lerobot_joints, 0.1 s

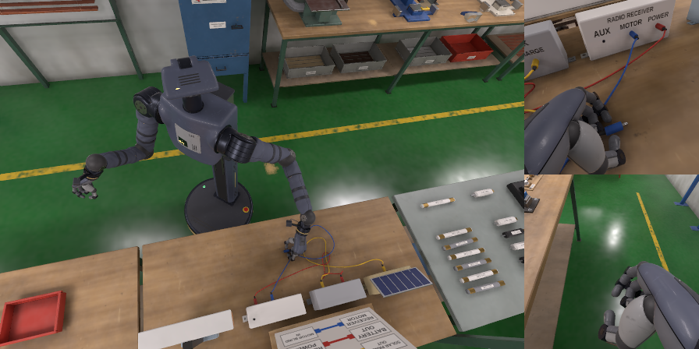R joints 13 13 1 125 -8 -108 75, 502 -308 174, 35 26 -90, 34 -93 -14, 11, tips 17 29 106, 18 66 108, 6 44 74, -10 40 66, -22 39 60. L joints -45 24 52 93 83 -47 -13, 217 585 -3, 29 -35 -89, -76 -65 0, 11, tips 18 -29 107, 18 -66 108, 6 -43 74, -10 -40 66, -21 -39 60. Torso joints 811. Base. Camera 586 526 1310, -46 -17 -87, -48 87 8
{"right_j1.pos": 13.2, "right_j2.pos": 12.9, "right_j3.pos": 0.7, "right_j4.pos": 125.0, "right_j5.pos": -8.3, "right_j6.pos": -107.8, "right_j7.pos": 75.2, "right_grip.pos": 12, "right_thumb_x.pos": 17.1, "right_thumb_y.pos": 28.5, "right_thumb_z.pos": 105.9, "right_index_x.pos": 17.5, "right_index_y.pos": 66.2, "right_index_z.pos": 108.1, "right_middle_x.pos": 6.4, "right_middle_y.pos": 43.6, "right_middle_z.pos": 73.9, "right_ring_x.pos": -9.8, "right_ring_y.pos": 40.1, "right_ring_z.pos": 65.8, "right_little_x.pos": -21.5, "right_little_y.pos": 39.1, "right_little_z.pos": 59.7, "left_j1.pos": -45.1, "left_j2.pos": 23.5, "left_j3.pos": 51.7, "left_j4.pos": 92.9, "left_j5.pos": 83.0, "left_j6.pos": -46.6, "left_j7.pos": -12.8, "left_grip.pos": 11, "left_thumb_x.pos": 18.0, "left_thumb_y.pos": -28.8, "left_thumb_z.pos": 106.7, "left_index_x.pos": 17.6, "left_index_y.pos": -65.7, "left_index_z.pos": 107.6, "left_middle_x.pos": 6.2, "left_middle_y.pos": -43.3, "left_middle_z.pos": 73.9, "left_ring_x.pos": -10.0, "left_ring_y.pos": -40.3, "left_ring_z.pos": 65.9, "left_little_x.pos": -21.2, "left_little_y.pos": -38.8, "left_little_z.pos": 59.8, "t1.pos": 810.9, "forward.pos": 0.0, "left.pos": 0.0, "turn_left.pos": 0.0}

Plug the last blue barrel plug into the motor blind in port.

{"right_j1.pos": 13.2, "right_j2.pos": 12.9, "right_j3.pos": 0.6, "right_j4.pos": 125.0, "right_j5.pos": -8.4, "right_j6.pos": -107.8, "right_j7.pos": 75.2, "right_grip.pos": 12, "right_thumb_x.pos": 17.2, "right_thumb_y.pos": 28.5, "right_thumb_z.pos": 105.9, "right_index_x.pos": 17.5, "right_index_y.pos": 66.1, "right_index_z.pos": 108.1, "right_middle_x.pos": 6.4, "right_middle_y.pos": 43.5, "right_middle_z.pos": 73.7, "right_ring_x.pos": -9.8, "right_ring_y.pos": 40.0, "right_ring_z.pos": 65.7, "right_little_x.pos": -21.0, "right_little_y.pos": 39.2, "right_little_z.pos": 59.5, "left_j1.pos": -45.0, "left_j2.pos": 23.5, "left_j3.pos": 51.7, "left_j4.pos": 92.8, "left_j5.pos": 83.1, "left_j6.pos": -46.7, "left_j7.pos": -12.9, "left_grip.pos": 11, "left_thumb_x.pos": 17.0, "left_thumb_y.pos": -30.3, "left_thumb_z.pos": 106.6, "left_index_x.pos": 17.6, "left_index_y.pos": -63.6, "left_index_z.pos": 107.6, "left_middle_x.pos": 5.9, "left_middle_y.pos": -43.5, "left_middle_z.pos": 73.5, "left_ring_x.pos": -10.0, "left_ring_y.pos": -40.4, "left_ring_z.pos": 65.9, "left_little_x.pos": -20.9, "left_little_y.pos": -38.7, "left_little_z.pos": 59.8, "t1.pos": 810.8, "forward.pos": 0.2, "left.pos": 0.0, "turn_left.pos": 0.0}
